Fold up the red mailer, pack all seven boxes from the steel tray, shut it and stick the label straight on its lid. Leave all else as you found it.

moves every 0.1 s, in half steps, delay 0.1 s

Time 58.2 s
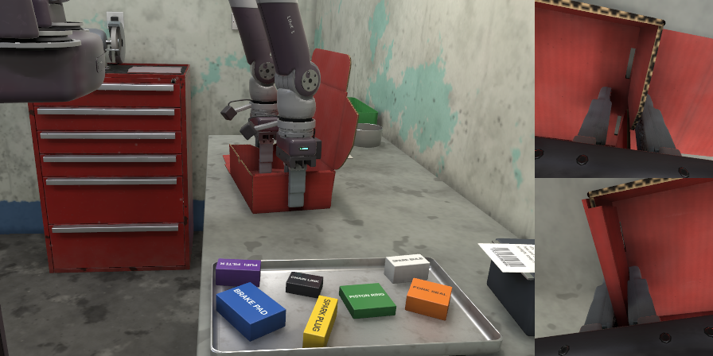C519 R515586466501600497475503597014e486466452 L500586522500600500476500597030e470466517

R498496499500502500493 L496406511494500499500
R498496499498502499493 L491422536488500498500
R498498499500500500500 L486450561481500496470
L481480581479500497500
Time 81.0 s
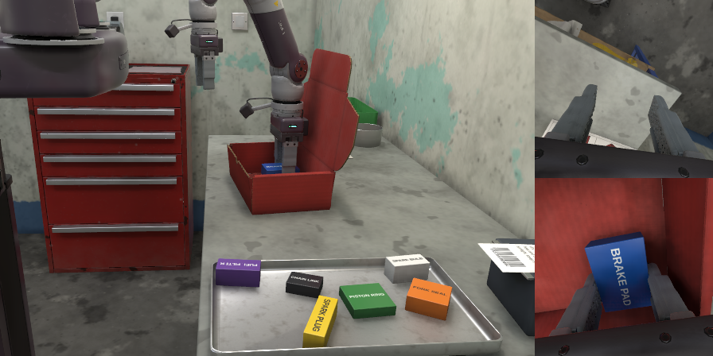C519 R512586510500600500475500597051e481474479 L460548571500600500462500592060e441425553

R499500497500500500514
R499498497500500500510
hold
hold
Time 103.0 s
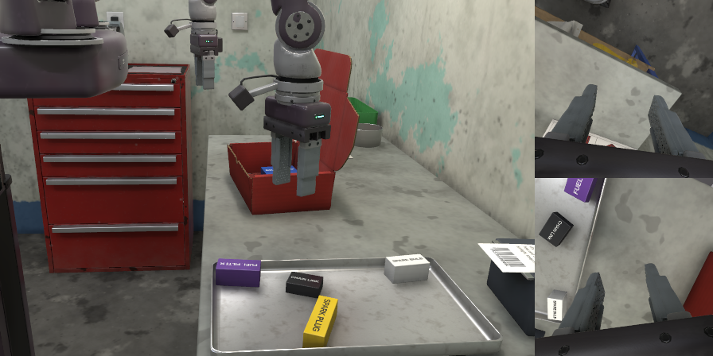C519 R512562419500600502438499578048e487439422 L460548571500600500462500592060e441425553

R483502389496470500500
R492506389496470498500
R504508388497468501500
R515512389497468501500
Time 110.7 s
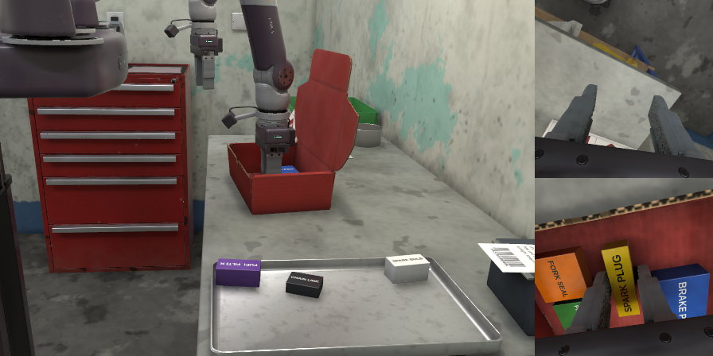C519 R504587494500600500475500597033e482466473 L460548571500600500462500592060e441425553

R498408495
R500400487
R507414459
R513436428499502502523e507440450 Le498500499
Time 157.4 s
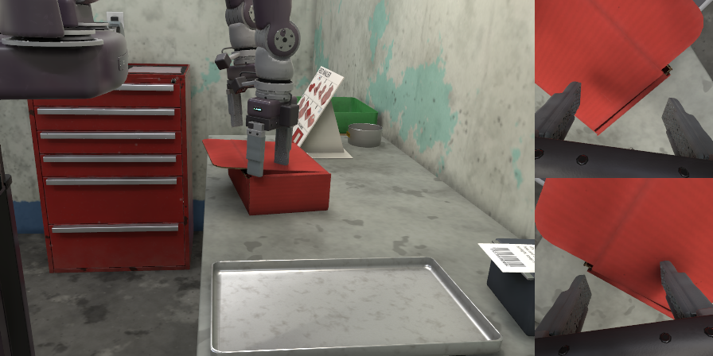C519 R503569465496600501554501584080e485445454 L495560513511598486433518572094e464437519

L549494473481556471500
L547496472481556471500
Re504502502 L545496471480556472500e491550518
L545494471480556472500
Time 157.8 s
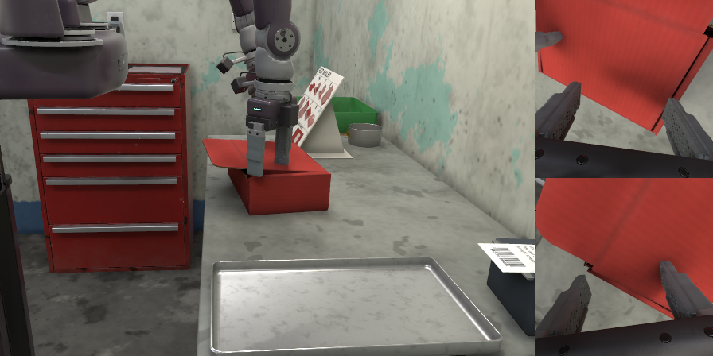C519 R503569465496600501553501584080e485445454 L506559507522591465474540588094e460444523

L543494472481556471500
L543496472479556470500
L543498472480556472500
L542500474485546477500
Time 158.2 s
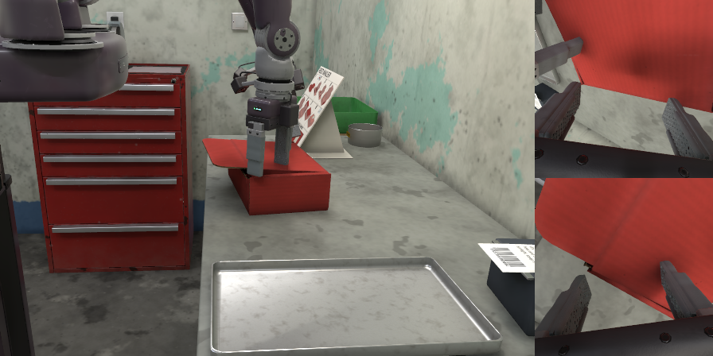C519 R503569465496600501553501585080e486445454 L516558501521580443521553582094e462455526

L538504477488532483500
L530518479494518490500
L519534485
L506540492
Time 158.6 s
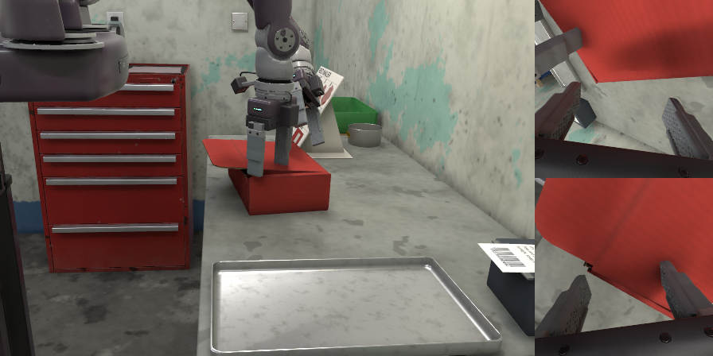C519 R503569465496600501553501585080e486444454 L524561497516573434543555571094e468466527

L496540496
L488536496
R498496499 L484530496
R498474499 L484522496
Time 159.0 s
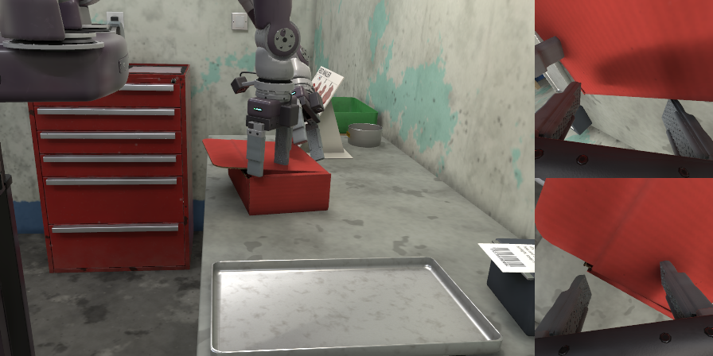C519 R503569465496600501553501585080e486444454 L524570496516573434543555571094e470473527

R496446498 L481516497
R496424498498496499500 L486508497
R495412502498490499500
R481420515499474497500
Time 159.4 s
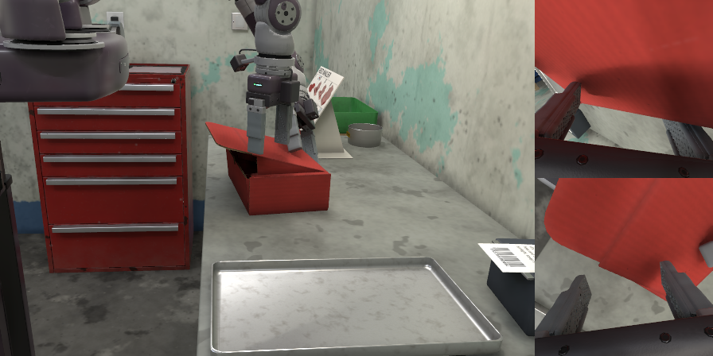C519 R503556465497600501552501586080e481436452 L521573495516573434543555572094e470475527

R462438532498458495460
R447466549497450492460
R435492559497450492460
R430506564498450495460
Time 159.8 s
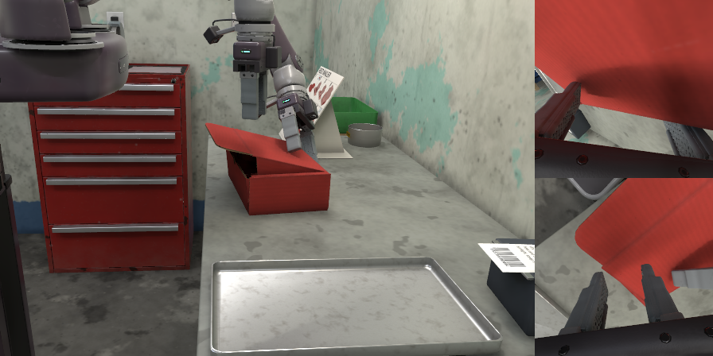C519 R494545473502600499523500597039e468426453 L521573495516573434543555571094e470475527

R431508562498448495500
R441508551499450493500
R454506540501452494500
R473504522502468496500
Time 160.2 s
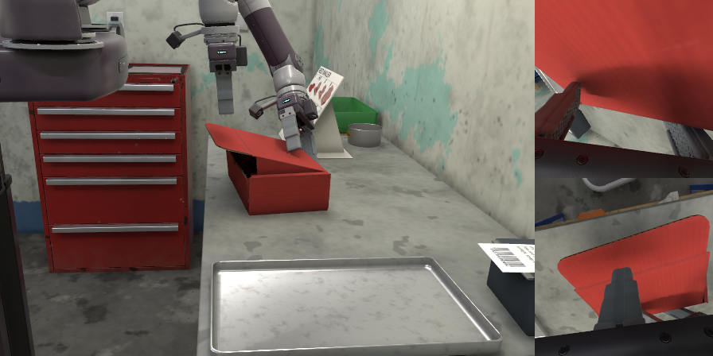C519 R480547485508600499486502599000e459426462 L521573495516573434543555571094e470475527

R489500508
hold
hold
R489536499 L494498499
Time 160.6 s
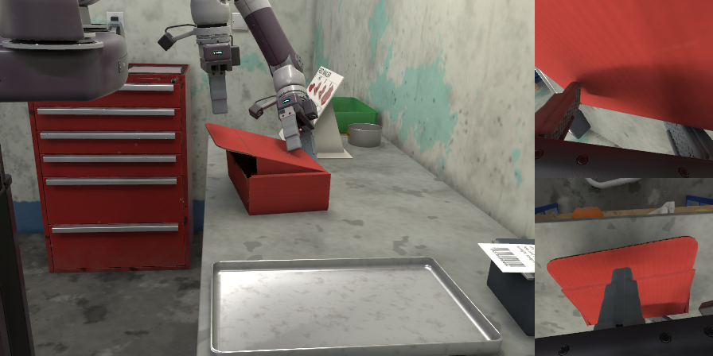C519 R478547487509600501476502597000e456426464 L521573495516573434543555571094e470475527

R483572498 L492498498
R480578499 L494498499
R483570498
R487564496
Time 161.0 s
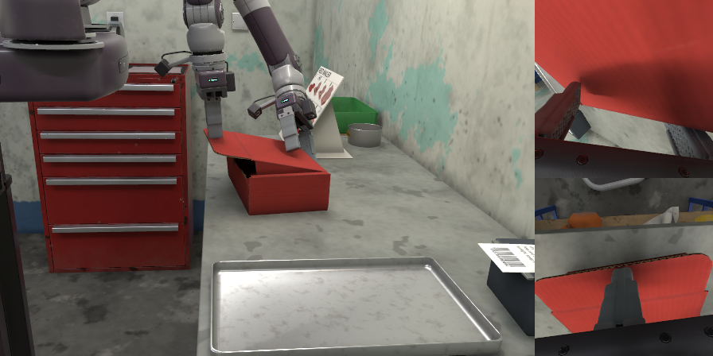C519 R476562487509600500476502597000e459435470 L520572495516573434543555572094e469475527

R489560495500500500500
R493554496
R496546498
R500546500
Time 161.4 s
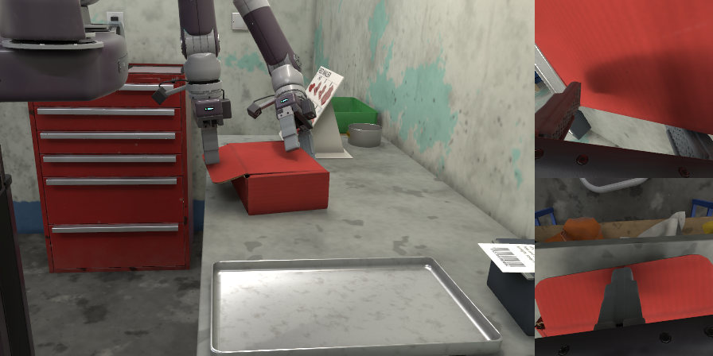C519 R474574487509600500476502597000e459448471 L520572495516573434543555572094e469474527

R504550502
R504550500
R506540501
R510520503
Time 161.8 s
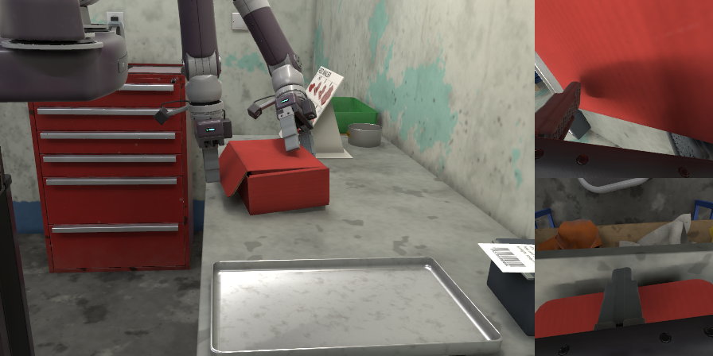C519 R475584487509600500476502597000e460458472 L520573495516573434543555572094e469475527

R513496502 L495494497
R514472503 L495488497
R515452505 L493480496
R513442504 L493476496
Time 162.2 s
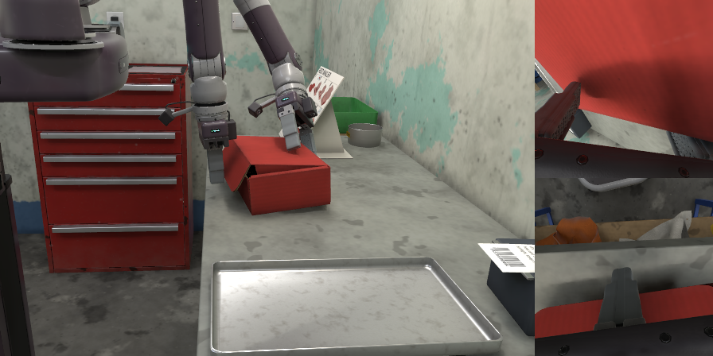C519 R477582487509600500476502597000e462458473 L521571495517573434544554572094e469474527

R510438503 L495478497
R505436503 L495486497
R504440502
R502462501 L495498497
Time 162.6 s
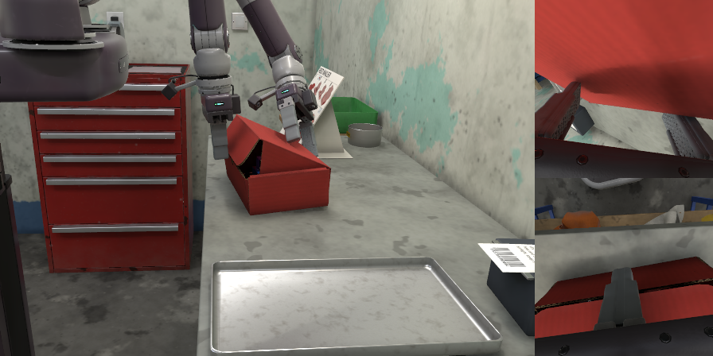C519 R479569488509600500476502597000e462446472 L520567495516573434544555571094e468470526

L495498497500500500500
hold
hold
R504504500500496500500 L490502502502498501500
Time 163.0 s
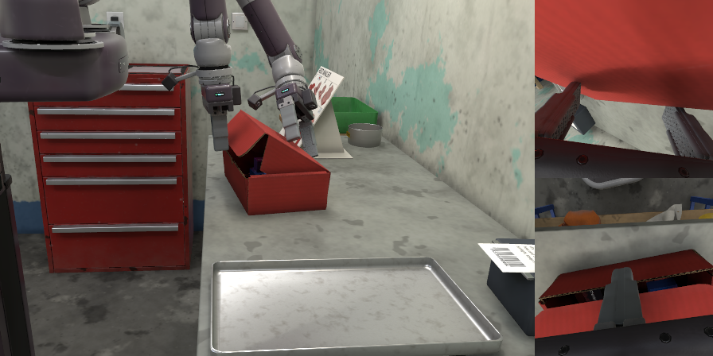C519 R479566488509600500476502597000e462442472 L520567495516573433544555571094e468470527

R508510502500494500500 L487502505502494501500
R517506506500496504500 L487502505
R523500507497500510500
R522500504495500515500 L494508499
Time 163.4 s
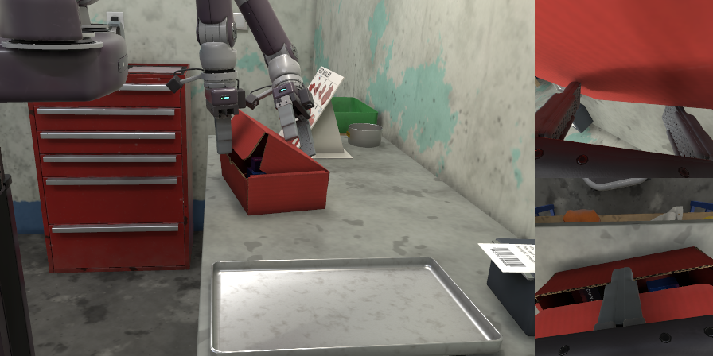C519 R481568488505600499473502596000e466443474 L519567496518573434542555572094e467469527

R513502502496500518500 L494516499
R502498501499500515500 L493520496
L493518496
L493516496
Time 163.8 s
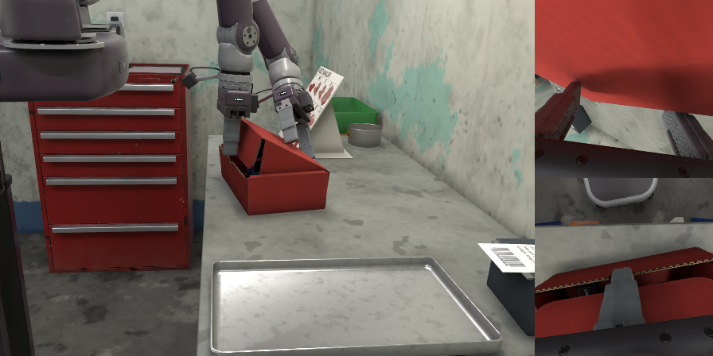C519 R483569489493600496473502596000e472445475 L519569496518573434541555572094e468471527

R496498500 L495512497
R492498498 L496512498500500500500
R490498497 L496512498
R493498496
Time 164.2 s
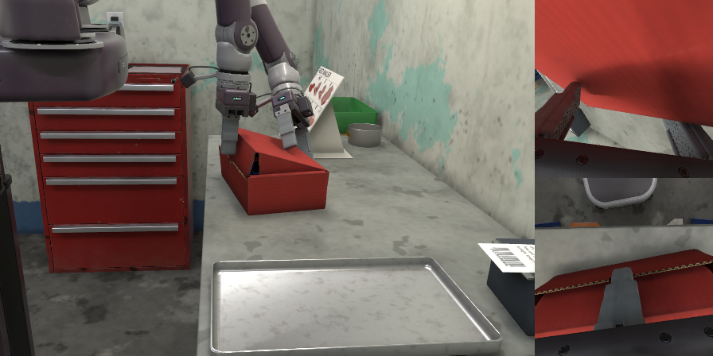C519 R482568489494600497473502596000e472444475 L519572496518573434542555572094e468473527

hold
hold
R500494500501500498500
R502486501502500496500
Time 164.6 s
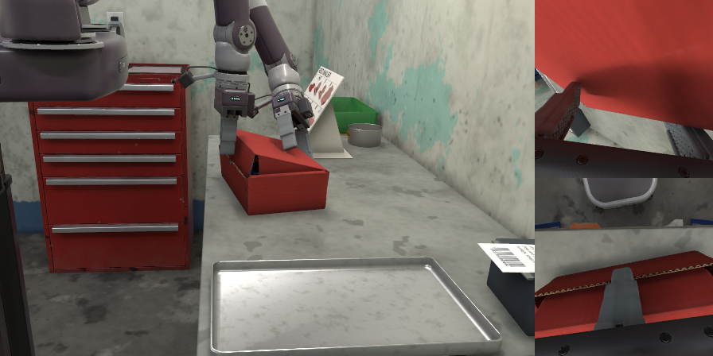C519 R481568488494600497473502596000e472444475 L519572496517573434542555572094e468474527

R500458500
R501432498
R517436502498500499500
R535456506
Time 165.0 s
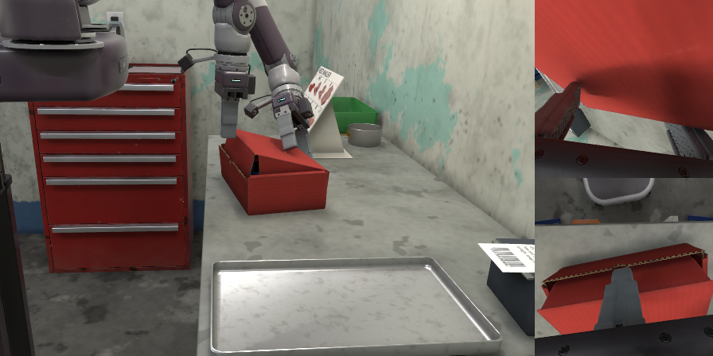C519 R482558489496600498473501596000e468437471 L519572496517573434542556572094e468474527

R542490510
R540522509
R526544506
R511554501
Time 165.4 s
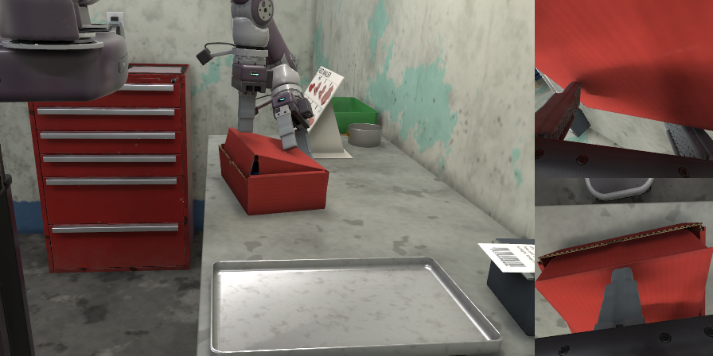C519 R491558491495600497473502596000e471437470 L519572496517573434542556572094e468474527

R501550498
R499540497
R498530499
R498520499
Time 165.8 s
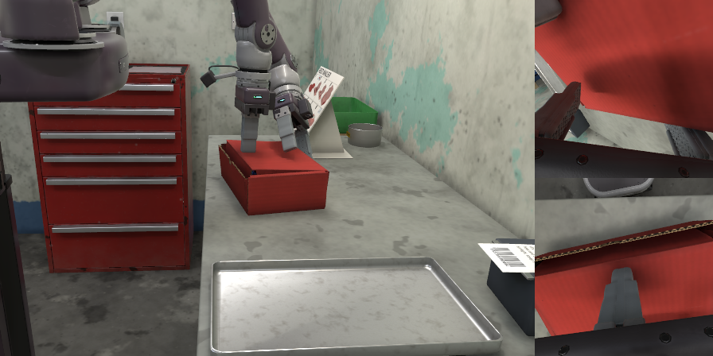C519 R492569491495600496473502596000e475446473 L519573496518573434542555572094e468474527

R498510499
R496500498
R485484499502500496500
R471472499504500493500
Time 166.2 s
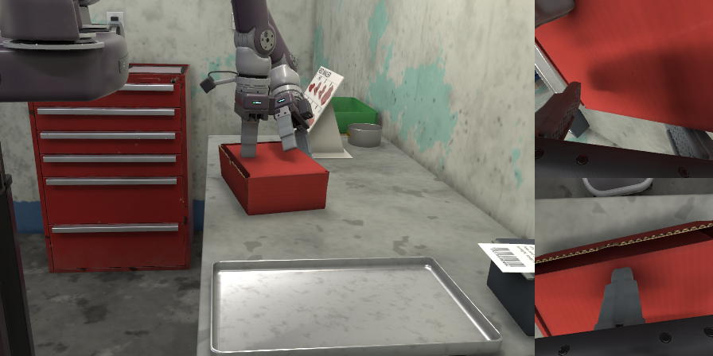C519 R492570492496600497473502596000e476448474 L519573496517573434542555572094e468474527

R453476501504500487500 L498498499
R437490502504500484500
R440510504504500488500
R453528506502500492500
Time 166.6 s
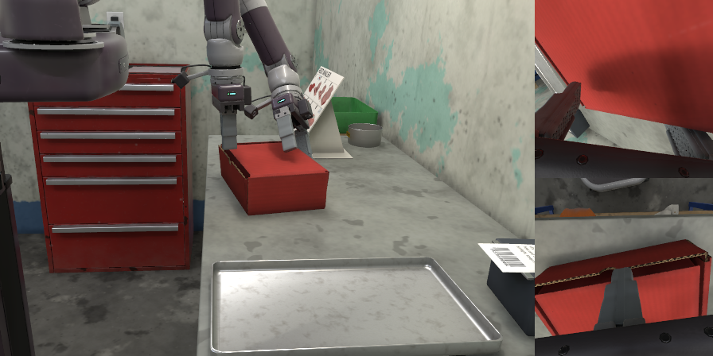C519 R481567492506600500473502596000e467442476 L519573496518573434542555572094e468474527

R474536503
R495534502501500498500
R513524502
R521510503
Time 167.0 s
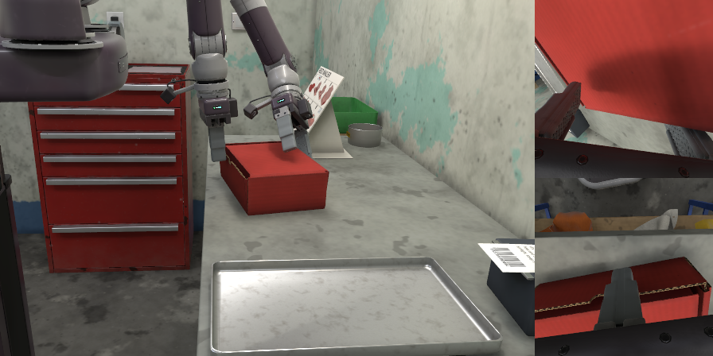C519 R477574493509600500473502596000e462449478 L519573496518573434542555572094e468474527

R521502503
R518498504
R512496504
hold
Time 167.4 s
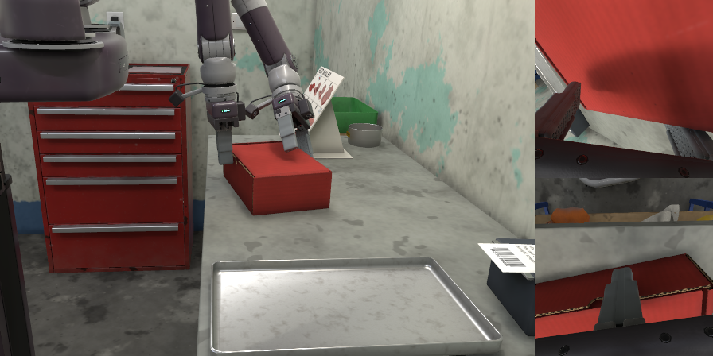C519 R481575494508600500473502596000e466450479 L519573496518573434542555572094e468474527

hold
R492484498
R484468496 L495496497
R487452489504504497500 L498480499
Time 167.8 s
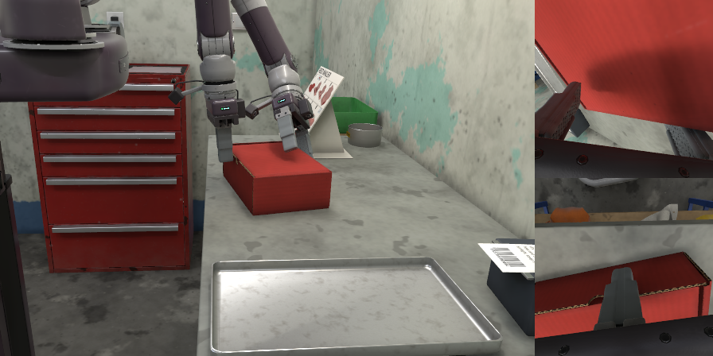C519 R480573494509600500473502596000e465449479 L519573496518573434542555572094e468474527

R501442485506508496500 L501462503
R520440470510518494500 L501456507505508498500
R535442452513526491500 L498460513512516495500
R546454438514530489500 L490464520517524493500
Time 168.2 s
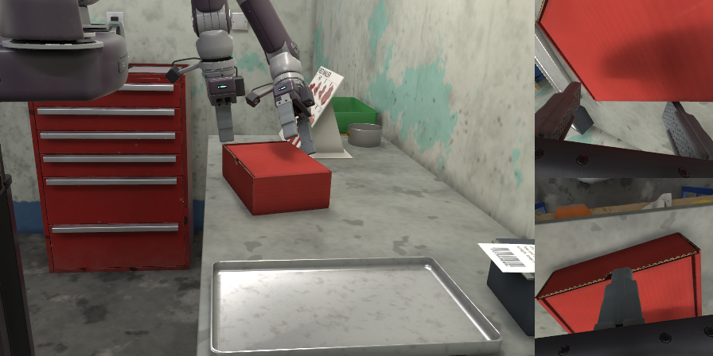C519 R483561490513599506483496598000e462439470 L519565498516575436545552572094e467469527

R552470430514530489500 L483468525520528492500
R555482429516530490500 L478476531521530493500
R555490429516530490500 L475482537522530491460
R556492427515530487500 L472488538522530491460
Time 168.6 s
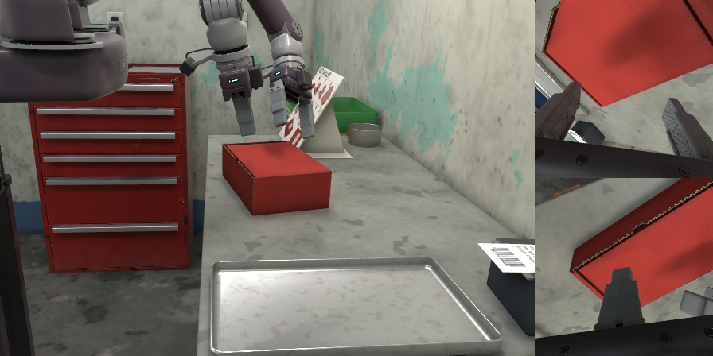C519 R495555475522596515505484599000e460435451 L516559504509583445563539568094e465461527

R556492427515532487500 L470492539522530491460
R557492426515532487500 L468494538521530493460
R559494426515532487500 L470496539521530493460
R561496427515530487500 L471496541522530491486
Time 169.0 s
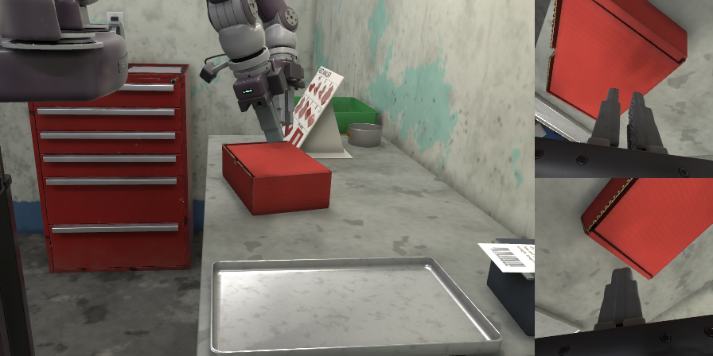C519 R508554460534592520525470592000e458438437 L509558513504590457579524557000e462455528

R559496426515530487540 L471494541522530491500
R560496425515532487540 L472494539522530491500
R560498425515532487540 L472494538522530491500
R558502424515532487520 L475494532522530491500
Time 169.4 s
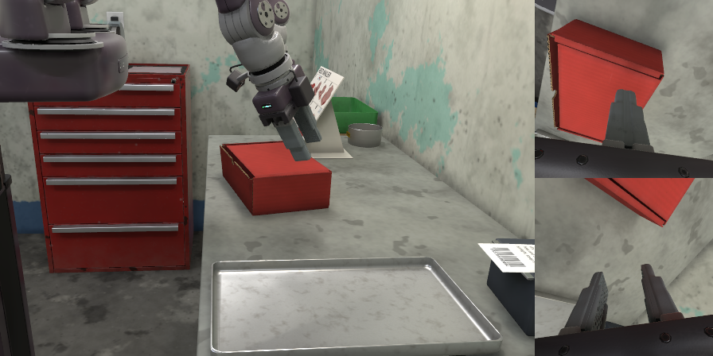C519 R521553444546586523542456580053e461442428 L503557521503596472591509540000e458450528

R558502424515532487500 L480496526521528493500
R558504424515532487500 L490498515513516495500
R558506424515530487500 L496498504505506498500
R558508424514532489500
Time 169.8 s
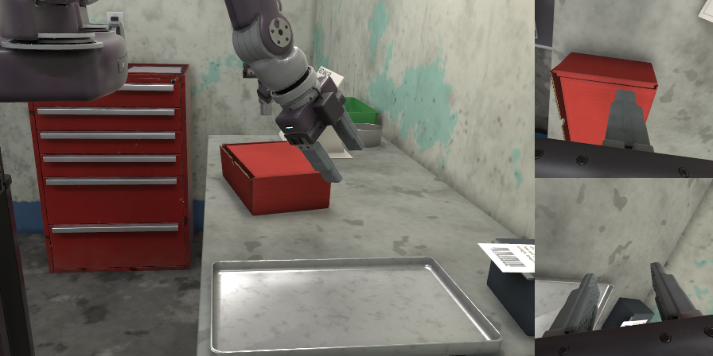C519 R535555428558579521554443562060e468447420 L500556526504598482597501526000e454446527

R558510424515532487500
R556510423515532487500
R556510423515532487500
R556510423515532487500
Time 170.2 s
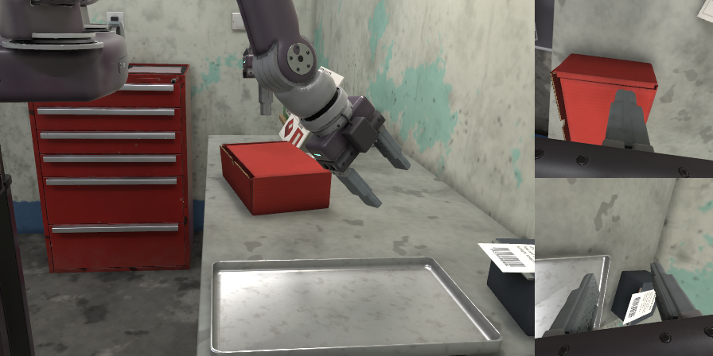C519 R548557412568571516561432540060e474454412 L500556526503598483597501526000e454446526

R554510422515532487500
R554510422515532487500
R553510424515532487500
R544506437515530487500
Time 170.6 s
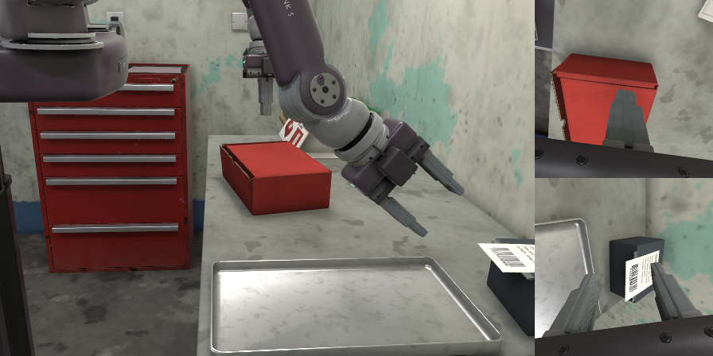C519 R561560395577564508562423517060e480463404 L500556526503598483597501526000e454446526

R533504452514530489500
R515502474508520493500
R502498492
hold
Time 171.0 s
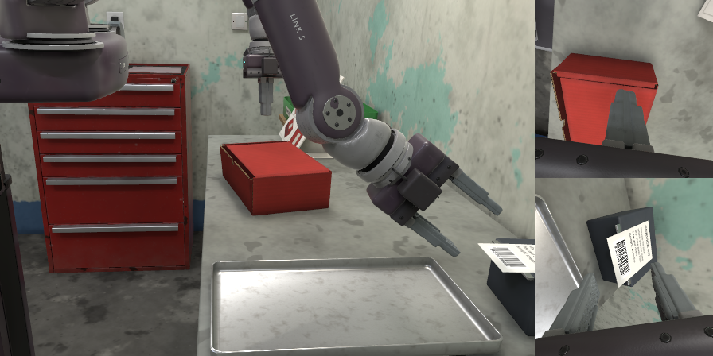C519 R567562387581559500559419500060e483470401 L500556526503598483597501526000e454446526

hold
hold
hold
R499498502 L499500502
R498498504
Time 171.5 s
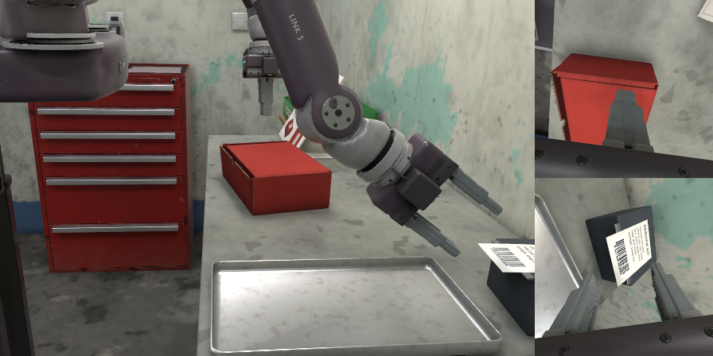C519 R567561387581559500559419500060e483470401 L500556526503598483597501526000e454446526

hold
hold
hold
R521510499
R543524499
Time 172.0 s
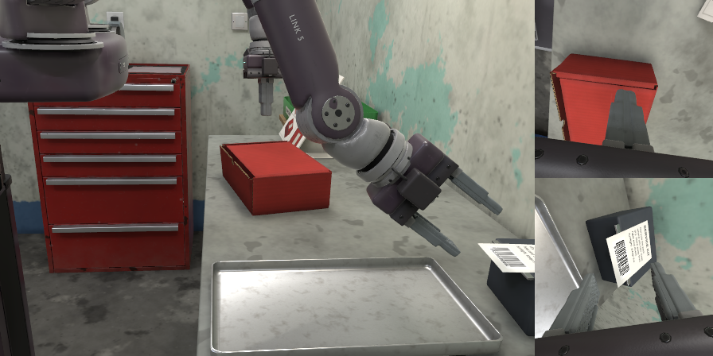C519 R567561387581559500559419500060e483470401 L500556526503598483597501526000e454446526

R550530498
R546528498500502500480
R527516500
R506500501500500500461
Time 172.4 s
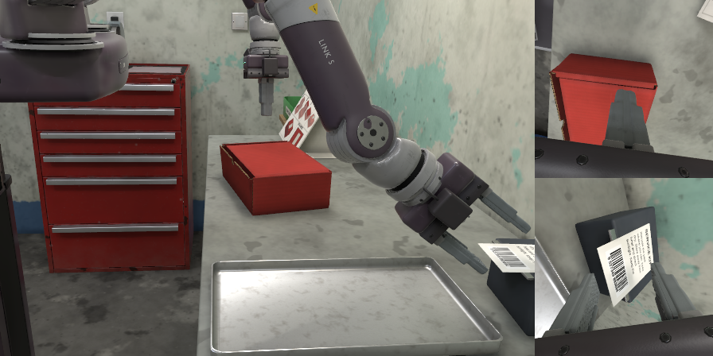C519 R578568387581559500559419499054e489479401 L501556526503598483597501526000e454446526

R497492501
R506488501499500497484
R504496502
R502498501
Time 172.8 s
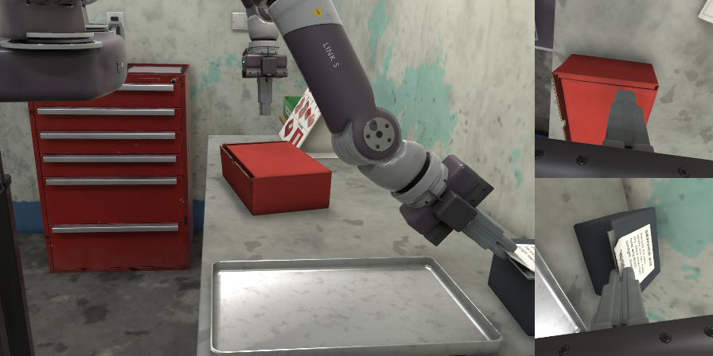C519 R578567387581558500558419499000e490480401 L500556526503598483597501526000e454446527

hold
hold
hold
R496494500
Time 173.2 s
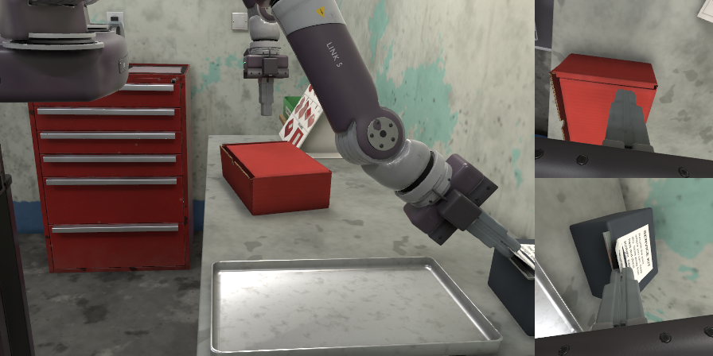C519 R579567387581558500558419499000e490479401 L500556526503598483597501526000e454446526

R496484500
R495470502
R496456503e488472507 Le504502502
R499446502
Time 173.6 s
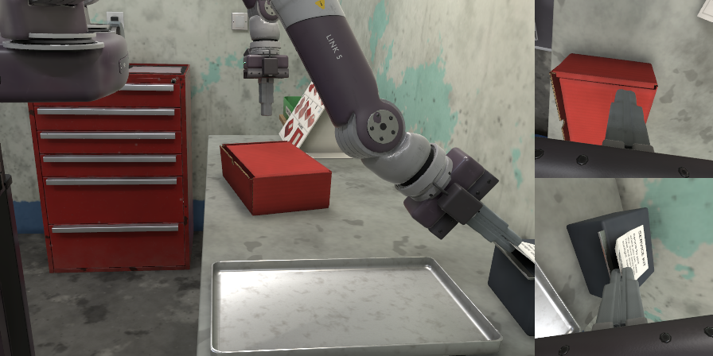C519 R579564387581558500558419499000e489477401 L500556526503598483597501526000e454446526

R499440502
R497440501
R497444501
R499452502
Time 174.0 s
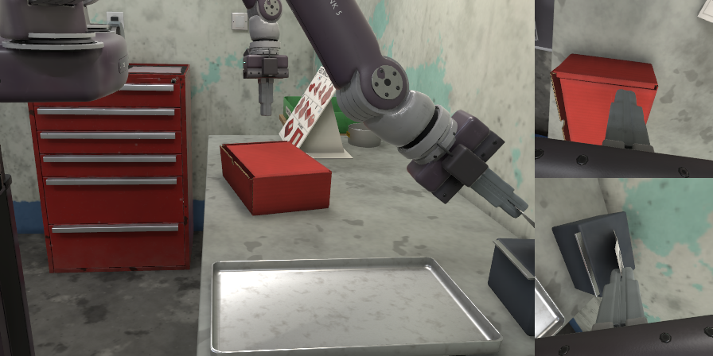C519 R579552387581558500558419499000e487467402 L500556526503598483597501526000e455446526

R499470502
hold
hold
hold
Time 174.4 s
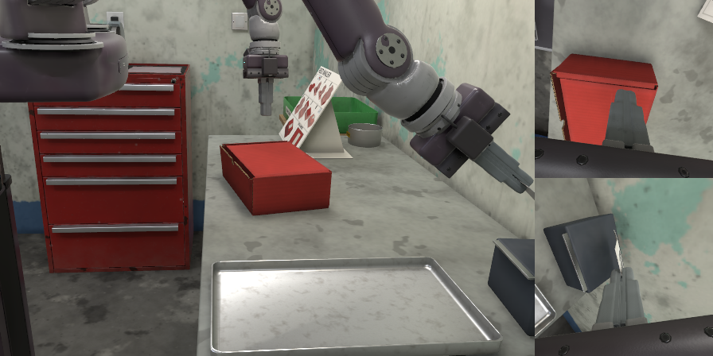C519 R579546387581559500559419499000e486462403 L500556526503598483597501526000e455446527

R480496528498498504500
R460494558499494506500
R448492579498492508500
R441492591498492508500
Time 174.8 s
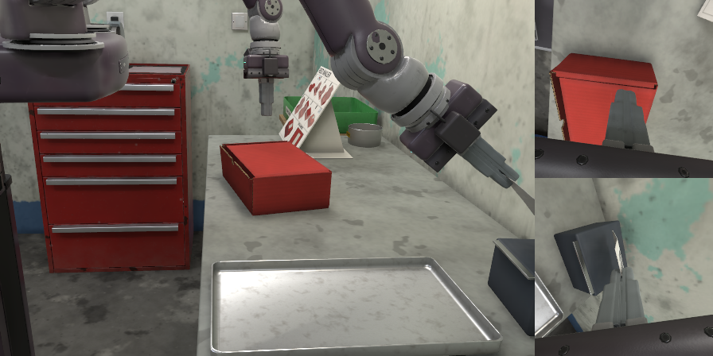C519 R575546393580560501560420501000e483459406 L501556526503599483597501526000e455446526

R440494595500492509500
R440496595500490509500
R440496593498490508500
R440498593498492508500
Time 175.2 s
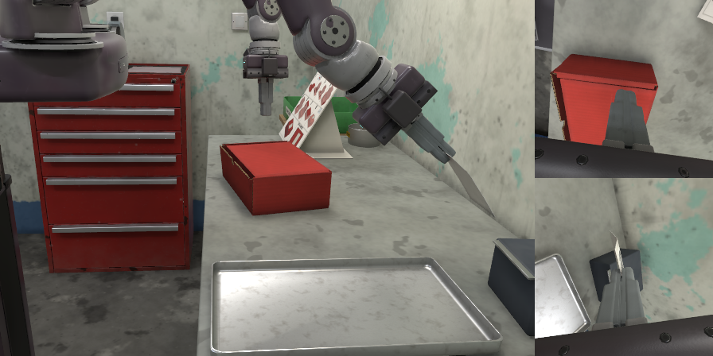C519 R562544412576565505565424506000e476451416 L500556526503598483597501526000e455446527

R438498594500492509500
R438498594500490509500
R438498594500490509500
R440500595500492509500
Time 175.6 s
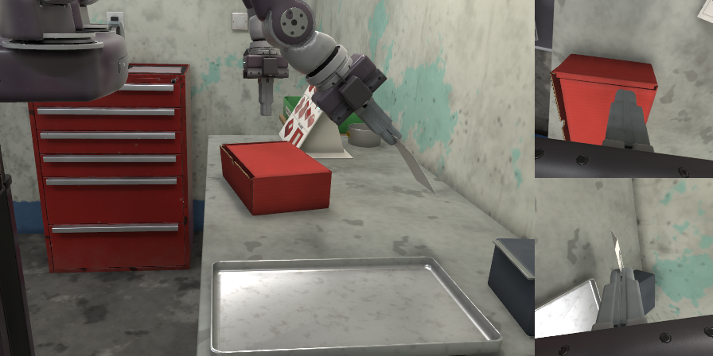C519 R549544432571569508569428511000e467446425 L500556526503598483597501526000e455446526

R440500595500492509500e477480542
R438500594500490509500
R439500592500490509500
R439502592500490509500
